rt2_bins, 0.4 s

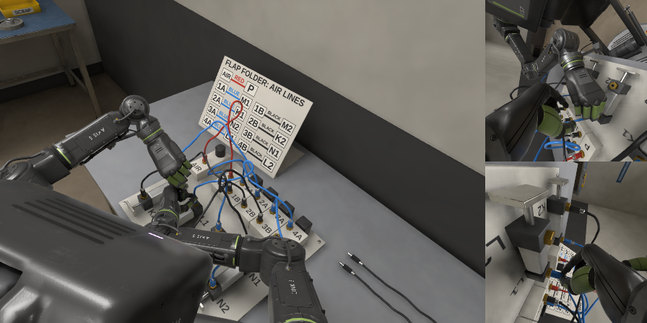R 530 78 83, 72 -54 -45, 63 78 8, 0, tips 12 38 124, 16 55 125, 7 44 70, -10 41 62, -22 39 56. L 521 95 173, 25 -39 -88, 84 54 0, 17, tips 15 -24 125, 15 -69 125, 7 -43 74, -10 -40 66, -21 -39 59. Base. Camera -16 -129 826, 70 8 -71, 17 -98 6

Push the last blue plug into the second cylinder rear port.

0 128 129 135 128 128 128 255 128 128 128 128 128 128 128 128 128 128 128 128 128 128 128 128 128 128 128 128 128 209 128 128 128 128 128 128 128 128 128 128 128 128 128 128 128 128 128 128
